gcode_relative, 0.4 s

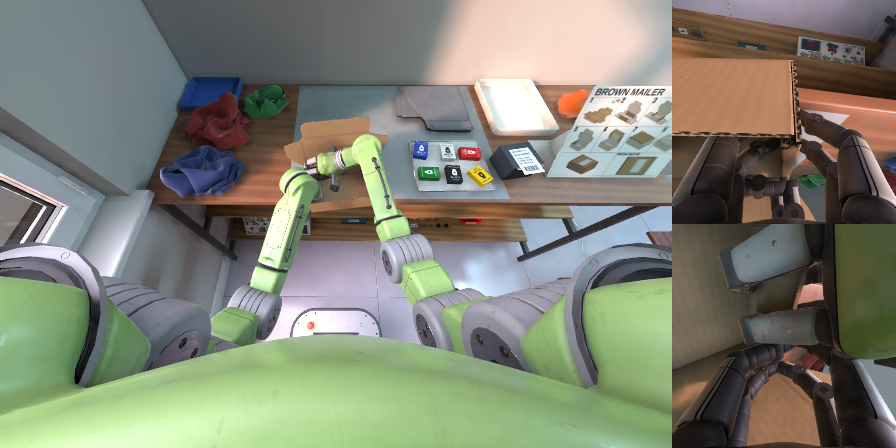R 600 96 82, 21 72 -66, -30 69 66, 0, tips 18 7 140, 18 14 145, -18 -2 143, -18 -10 148. L 559 97 30, 51 2 -86, -10 99 -4, 12, tips 18 17 146, 18 -11 144, -18 -11 144, -18 17 146. Base. Head 0 64. Camera 92 -1 725, 44 0 -90, 0 -100 0

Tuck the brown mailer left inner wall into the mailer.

T2 G91 G1 X0.0 Y0.0 Z0.0 A0.0 B0.0 C0.0 S27.0
T2 M100 (index) 0.0 -4.1 1.1
T2 M100 (middle) 0.0 -4.3 1.5
T2 M100 (ring) 0.0 1.1 1.0
